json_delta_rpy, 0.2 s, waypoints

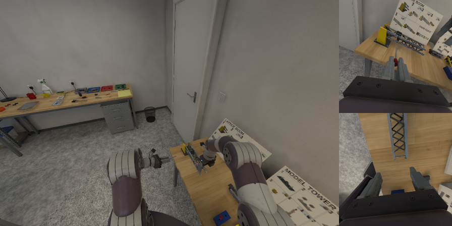R 507 -4 177, 1 1 -100, 75 -67 0, 76. L 493 267 107, 70 -63 -34, -60 -78 21, 13. Base. Camera 23 39 914, 75 34 -57, 41 -91 0

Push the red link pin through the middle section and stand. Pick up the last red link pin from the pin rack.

{"right": {"position": {"x": 0.1, "y": 0.2, "z": -0.1}, "rotation": {"roll": 0.0, "pitch": 0.1, "yaw": 0.0}}, "left": {"position": {"x": 30.5, "y": -27.5, "z": -20.3}, "rotation": {"roll": 0.2, "pitch": -0.1, "yaw": -5.0}, "grip": 0.00}}
